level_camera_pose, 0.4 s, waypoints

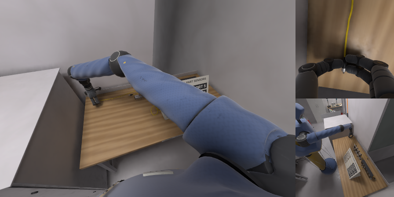R -478 762 633, 1 100 1, 42 0 -91, 5, tips 0 -15 158, 15 11 160, -15 14 159. Base. Head -15 48. Camera 776, 0 75 66, 100 0 0
R381691408501600501542500409005t500500500i500500500m500500500 B500500500 E500500

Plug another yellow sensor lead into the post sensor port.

R381671408494600507541509409000t500507495i500494496m500494497
